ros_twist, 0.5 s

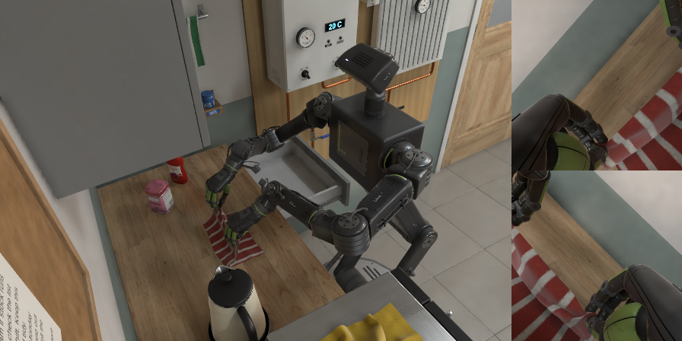R 547 -181 999, 25 7 -97, 92 28 26, 0, tips 17 44 122, 22 58 125, 4 54 124, -13 52 122, -27 54 110. L 557 5 1003, 26 2 -97, -94 24 -25, 0, tips 16 -44 122, 21 -58 125, 4 -54 124, -13 -51 122, -28 -53 109. Base. Camera 802 875 2002, -29 -73 -62, -90 43 -9

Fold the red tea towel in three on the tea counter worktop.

right_twist: {linear: {x: -0.063, y: -0.002, z: -0.068}, angular: {x: 0.02, y: -0.08, z: 0.00}}
right_gripper: {position: 0.000}
right_thumb: {thumb_x: 0.000, thumb_y: 0.000, thumb_z: 0.000}
right_index: {index_x: 0.000, index_y: 0.000, index_z: 0.000}
right_middle: {middle_x: 0.000, middle_y: 0.000, middle_z: 0.000}
right_ring: {ring_x: 0.000, ring_y: 0.000, ring_z: 0.000}
right_little: {little_x: 0.000, little_y: 0.000, little_z: 0.000}
left_twist: {linear: {x: -0.065, y: 0.000, z: -0.070}, angular: {x: -0.03, y: -0.08, z: 0.00}}
left_gripper: {position: 0.000}
left_thumb: {thumb_x: 0.000, thumb_y: 0.000, thumb_z: 0.000}
left_index: {index_x: 0.000, index_y: 0.000, index_z: 0.000}
left_middle: {middle_x: 0.000, middle_y: 0.000, middle_z: 0.000}
left_ring: {ring_x: 0.000, ring_y: 0.000, ring_z: 0.000}
left_little: {little_x: 0.000, little_y: 0.000, little_z: 0.000}
cmd_vel: {linear: {x: 0.000, y: 0.000}, angular: {z: 0.000}}
